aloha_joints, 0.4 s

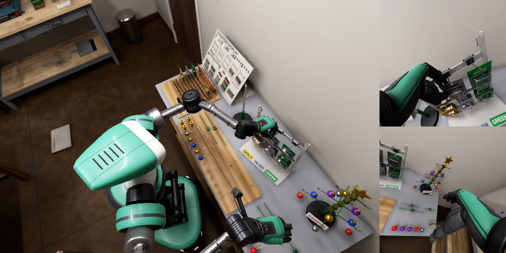R joints -2 128 36 95 114 -71 27, 506 -309 433, 0 0 -100, 100 0 0, 96, tips 15 -12 123, 21 106 124, 4 106 125, -13 107 122, -28 104 102. L joints 98 25 -74 85 36 -92 83, 670 103 282, 31 0 -95, -83 -49 -27, 10, tips 14 -29 124, 24 -54 125, 6 -54 125, -10 -43 56, -22 -42 51. Torso joints 224. Base. Camera 354 -392 1301, -5 51 -86, 98 -12 -13
[1.712, 0.445, -1.283, 1.482, 0.627, -1.610, 1.441, 0.10, 0.014, -0.029, 0.124, 0.024, -0.054, 0.125, 0.006, -0.054, 0.125, -0.010, -0.043, 0.056, -0.022, -0.042, 0.051, -0.034, 2.229, 0.628, 1.656, 1.992, -1.247, 0.465, 1.00, 0.015, -0.012, 0.123, 0.021, 0.106, 0.124, 0.004, 0.106, 0.125, -0.013, 0.107, 0.122, -0.028, 0.104, 0.102, 0.224, 0.000, 0.000, 0.000]

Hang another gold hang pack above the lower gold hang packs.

[1.768, 0.462, -1.265, 1.515, 0.679, -1.671, 1.417, 0.11, 0.014, -0.028, 0.124, 0.024, -0.053, 0.125, 0.006, -0.054, 0.125, -0.010, -0.043, 0.056, -0.022, -0.042, 0.051, -0.036, 2.229, 0.627, 1.657, 1.991, -1.246, 0.466, 1.00, 0.015, -0.012, 0.123, 0.021, 0.106, 0.124, 0.004, 0.106, 0.125, -0.013, 0.107, 0.122, -0.028, 0.104, 0.102, 0.225, 0.000, 0.000, 0.000]
